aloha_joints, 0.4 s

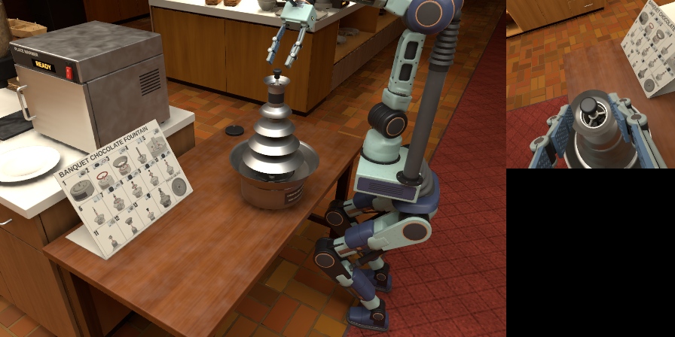R joints -36 -12 -26 91 35 81 -67, 387 205 509, 17 68 -72, 97 -24 0, 54. Torso joints 187. Base. Camera 57 1439 923, 27 -80 -54, -95 -33 1
[-0.637, -0.205, -0.462, 1.593, 0.611, 1.409, -1.163, 0.39, 0.187, 0.000, 0.000, 0.000]

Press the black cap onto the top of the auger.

[-0.583, -0.123, -0.595, 1.438, 0.676, 1.589, -1.256, 0.73, 0.187, 0.000, 0.000, 0.000]
